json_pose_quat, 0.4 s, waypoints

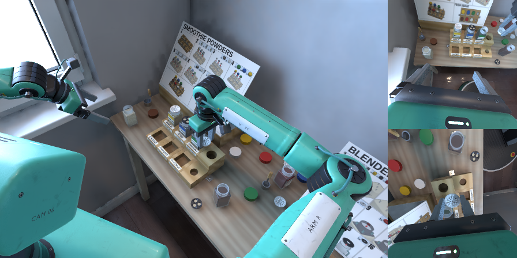R 565 -79 982, -1 0 -100, -87 49 1, 39. L 490 262 1067, 50 -37 -79, -60 -80 0, 110. Base. Camera 64 -219 1624, 62 22 -75, 36 -93 2
{"right": {"position": [0.565, -0.079, 0.982], "rotation": [0.003, 0.506, -0.863, -0.001], "gripper": 0.039}, "left": {"position": [0.490, 0.262, 1.067], "rotation": [0.104, 0.897, -0.296, 0.311], "gripper": 0.110}, "base": [0.000, 0.000, 0.000]}

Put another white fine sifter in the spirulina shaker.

{"right": {"position": [0.611, -0.048, 0.982], "rotation": [-0.001, 0.506, -0.863, -0.001], "gripper": 0.038}, "left": {"position": [0.490, 0.261, 1.066]}}
